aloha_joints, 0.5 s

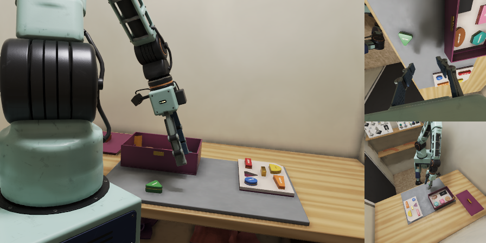R joints -60 33 -38 118 0 32 82, 459 129 110, 21 -27 -94, 81 58 1, 70. Torso joints 379. Camera -179 -395 397, 75 62 -24, 65 -76 7
[-1.055, 0.571, -0.664, 2.053, -0.006, 0.560, 1.439, 0.51, 0.379]

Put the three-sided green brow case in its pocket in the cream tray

[-1.214, 0.574, -0.654, 2.191, 0.010, 0.481, 1.572, 0.51, 0.379]
